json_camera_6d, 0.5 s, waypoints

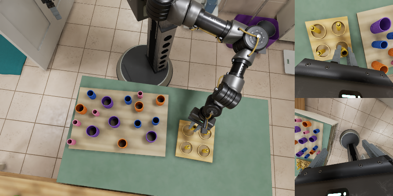R -383 -381 803, -3 28 96, -41 -88 25, 110. L 228 149 974, -23 57 79, -85 -51 12, 18. Camera 1101, 3 -28 -96
{"right": {"position": [-0.383, -0.381, 0.803], "rotation": [-0.912, 0.386, -0.140, -0.409, -0.879, 0.246], "gripper": 0.110}, "left": {"position": [0.228, 0.149, 0.974], "rotation": [-0.469, 0.646, -0.602, -0.853, -0.509, 0.119], "gripper": 0.018}}

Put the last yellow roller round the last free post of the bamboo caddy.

{"right": {"position": [-0.383, -0.380, 0.802], "rotation": [-0.912, 0.385, -0.140, -0.409, -0.879, 0.245], "gripper": 0.110}, "left": {"position": [0.226, 0.162, 1.013], "rotation": [-0.470, 0.644, -0.603, -0.852, -0.510, 0.119], "gripper": 0.010}}
